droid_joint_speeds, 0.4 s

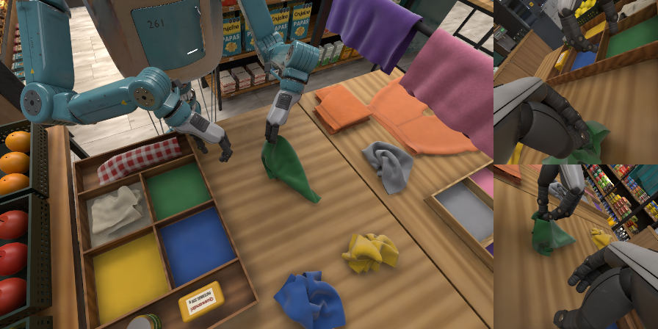R joints 53 27 -50 106 42 -73 16, 522 -61 882, 5 4 -100, 76 65 6, 38, tips 15 20 124, 21 73 126, 4 73 126. L joints 38 14 -17 98 44 -84 -26, 544 118 867, 6 -7 -100, -61 79 -9, 0, tips 16 -41 123, 19 -55 124, 4 -54 124. Torso joints 275. Base. Camera 858 -183 1379, -44 30 -85, 52 86 4

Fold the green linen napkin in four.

[-0.07, 0.14, 0.05, 0.11, 0.11, 0.09, -0.11, 0.61, 0.000, 0.000, 0.000, 0.000, 0.000, 0.000, 0.000, 0.000, 0.000, 0.05, -0.05, 0.05, 0.19, -0.09, -0.06, 0.28, 1.00, -0.002, -0.002, 0.000, 0.000, 0.000, 0.000, -0.001, 0.002, 0.001, 0.000, 0.000, 0.000, 0.000]
